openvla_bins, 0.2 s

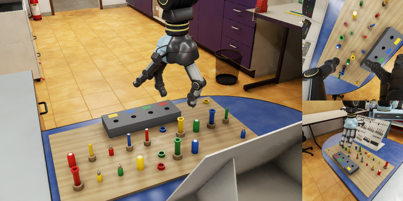R 72 -18 837, 3 87 48, -77 -29 58, 74, tips 0 -51 176, 30 123 158, 0 46 178, -30 125 157. Camera 566, -3 -87 -49

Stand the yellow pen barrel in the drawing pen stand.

133 137 136 130 153 141 100 128 133 128 128 128 128 128 126 128 128 128 128
